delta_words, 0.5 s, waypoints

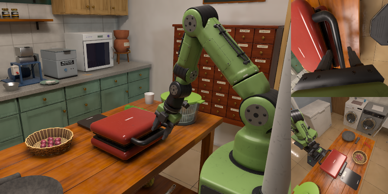R 62 449 921, -31 91 26, 71 40 -58, 50. Camera 559, 0 30 95, 100 0 0

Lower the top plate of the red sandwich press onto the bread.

R right 9 up 76 near 8 tipnear 6 tipright 7 open 40
